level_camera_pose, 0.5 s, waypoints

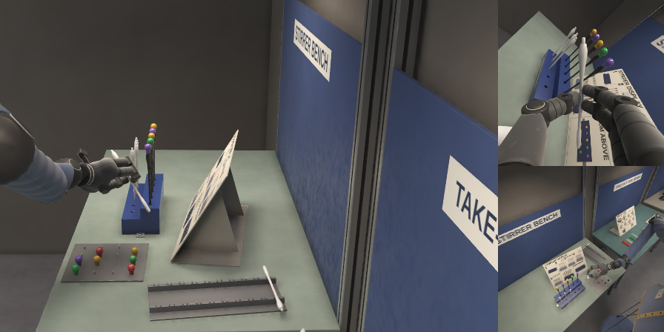R -319 656 1677, 40 34 85, 73 -68 -7, 0, tips 0 -12 176, 15 10 178, -15 11 178. Base. Camera 866, 1 34 94, 100 -3 0
R420664669540534585573432493000t500500500i500500500m500500500 B500500500

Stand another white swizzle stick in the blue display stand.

R413666697543505590590488458001t500517492i500487494m500487494
